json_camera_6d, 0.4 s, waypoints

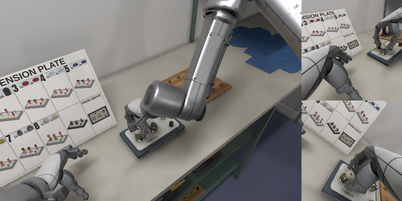R -41 95 669, 4 73 68, -59 -54 61, 35, tips 14 25 134, 26 76 135, 6 76 135, -11 43 71. L -186 201 564, 41 46 79, 32 74 -60, 104, tips 9 10 133, 25 -112 135, 6 -113 135, -11 -113 131. Base. Camera 601, -4 -73 -68
{"right": {"position": [-0.041, 0.095, 0.669], "rotation": [-0.808, 0.428, -0.404, -0.587, -0.536, 0.607], "gripper": 0.035, "thumb": [0.014, 0.025, 0.134], "index": [0.026, 0.076, 0.135], "middle": [0.006, 0.076, 0.135], "ring": [-0.011, 0.043, 0.071]}, "left": {"position": [-0.186, 0.201, 0.564], "rotation": [0.855, -0.495, -0.158, 0.316, 0.737, -0.597], "gripper": 0.104, "thumb": [0.009, 0.010, 0.133], "index": [0.025, -0.112, 0.135], "middle": [0.006, -0.113, 0.135], "ring": [-0.011, -0.113, 0.131]}, "base": [0.000, 0.000, 0.000]}

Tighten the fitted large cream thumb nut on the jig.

{"right": {"position": [-0.040, 0.094, 0.670], "rotation": [-0.260, 0.664, -0.701, -0.965, -0.149, 0.216], "gripper": 0.035, "thumb": [0.014, 0.024, 0.134], "index": [0.026, 0.077, 0.135], "middle": [0.006, 0.075, 0.135], "ring": [-0.011, 0.044, 0.071]}, "left": {"position": [-0.186, 0.201, 0.564], "rotation": [0.855, -0.495, -0.157, 0.317, 0.737, -0.598], "gripper": 0.104, "thumb": [0.009, 0.010, 0.133], "index": [0.025, -0.112, 0.135], "middle": [0.006, -0.113, 0.135], "ring": [-0.011, -0.113, 0.131]}, "base": [0.000, 0.000, 0.000]}
